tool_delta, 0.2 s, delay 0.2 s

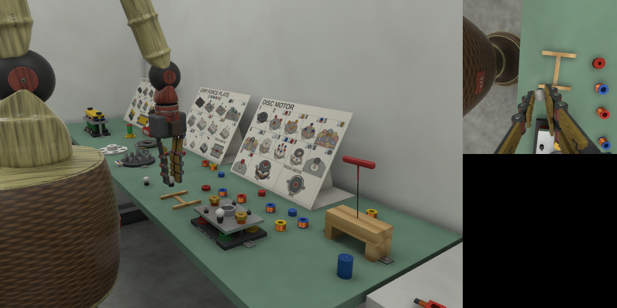R -175 346 982, 0 100 2, 75 -1 66, 19. Base. Camera 449, 0 28 96, 100 1 0

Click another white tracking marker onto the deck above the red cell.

R395497486501498473481 B500500500
